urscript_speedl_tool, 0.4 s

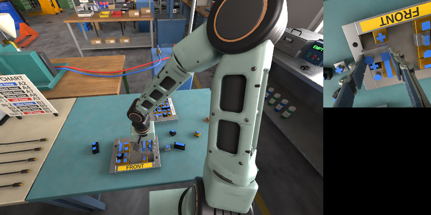R -76 608 300, 1 100 -1, -99 1 -12, 48. Base. Camera 702, 0 72 69, 100 0 0

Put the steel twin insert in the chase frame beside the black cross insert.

speedl(in_tool([-0.005, -0.002, 0.058, 0.00, 0.00, 0.00]), a=5)
rq_move(186)
set_base([0.000, 0.000, 0.000])
